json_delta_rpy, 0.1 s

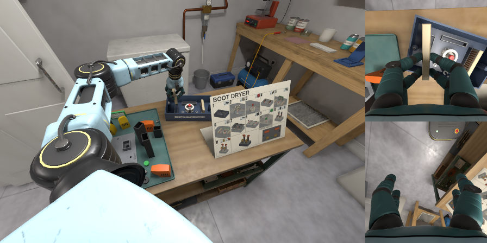R 383 -259 313, 0 0 -100, 0 100 0, 112, tips 19 -66 131, 19 66 131, -19 66 131, -19 -66 131. L 533 492 148, 11 18 -98, 84 -54 0, 8, tips 18 12 130, 19 -12 130, -19 -12 130, -19 12 130. Base. Head 42 48. Camera 113 54 603, 49 45 -75, 67 -74 0

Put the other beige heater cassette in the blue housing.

{"left": {"position": {"x": 0.3, "y": -0.5, "z": -3.0}, "rotation": {"roll": -0.1, "pitch": 0.1, "yaw": -1.5}, "grip": 0.00}}
